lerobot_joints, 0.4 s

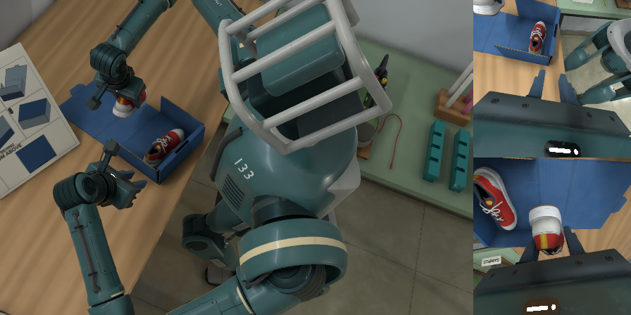R joints 107 64 -115 123 89 -95 -7, 348 -322 923, -13 -27 -95, 90 -44 0, 46. L joints 60 18 -64 101 101 -84 -55, 323 -66 944, -47 -53 -71, -75 66 0, 28. Torso joints 373. Base. Camera 263 450 1838, -17 -53 -83, -99 10 13
{"right_j1.pos": 106.8, "right_j2.pos": 64.1, "right_j3.pos": -115.0, "right_j4.pos": 122.6, "right_j5.pos": 88.7, "right_j6.pos": -95.4, "right_j7.pos": -7.1, "right_grip.pos": 41, "left_j1.pos": 59.7, "left_j2.pos": 18.5, "left_j3.pos": -64.2, "left_j4.pos": 101.3, "left_j5.pos": 101.1, "left_j6.pos": -83.8, "left_j7.pos": -55.4, "left_grip.pos": 25, "t1.pos": 372.6, "forward.pos": 0.0, "left.pos": 0.0, "turn_left.pos": 0.0}

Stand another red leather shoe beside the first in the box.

{"right_j1.pos": 105.0, "right_j2.pos": 59.5, "right_j3.pos": -115.0, "right_j4.pos": 125.8, "right_j5.pos": 94.2, "right_j6.pos": -92.9, "right_j7.pos": 14.4, "right_grip.pos": 36, "left_j1.pos": 59.7, "left_j2.pos": 18.5, "left_j3.pos": -64.2, "left_j4.pos": 101.3, "left_j5.pos": 101.1, "left_j6.pos": -83.8, "left_j7.pos": -55.4, "left_grip.pos": 25, "t1.pos": 372.6, "forward.pos": 0.0, "left.pos": 0.0, "turn_left.pos": 0.0}
